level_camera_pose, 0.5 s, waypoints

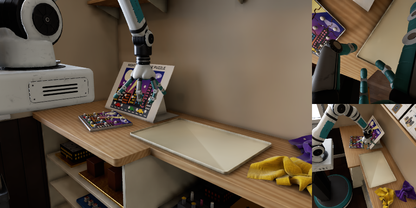R -54 231 1059, -1 100 0, 36 0 -93, 60, tips 0 -38 147, 113 -36 129, 22 31 146, -23 31 146, -113 -37 129. Base. Camera 371, 0 23 97, 100 0 0
R486558515499600500536500407060t500500500i500500500m500500500r500500500l500500500 B500500500

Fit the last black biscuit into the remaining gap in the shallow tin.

R500558507500600500536500407059r501499500
